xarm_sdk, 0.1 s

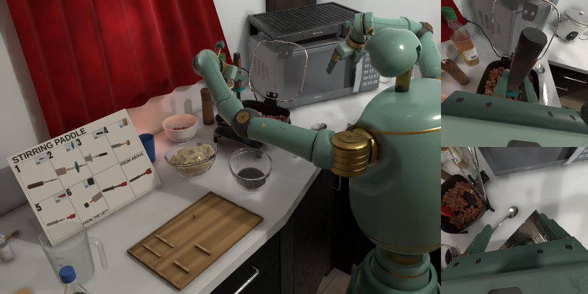R 441 -202 1193, 48 -12 -87, -26 -96 -1, 98. L 676 108 1192, 18 -82 -54, -98 -21 -2, 26. Base. Camera -498 1090 1801, 69 -51 -51, -63 -77 -8
right.set_servo_cartesian([441.3, -202.1, 1193.4, -179.2, -29.6, -15.6])
right.set_gripper_position(761)
left.set_servo_cartesian([676.4, 108.0, 1191.9, -178.3, -57.1, -79.5])
left.set_gripper_position(203)
base.move(0.0, 0.0, 0.0)

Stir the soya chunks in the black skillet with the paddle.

right.set_servo_cartesian([440.9, -201.7, 1193.6, -179.3, -29.7, -15.6])
left.set_servo_cartesian([653.9, 103.0, 1192.2, -179.3, -57.2, -79.9])
left.set_gripper_position(1)
base.move(-0.1, 0.0, 0.0)
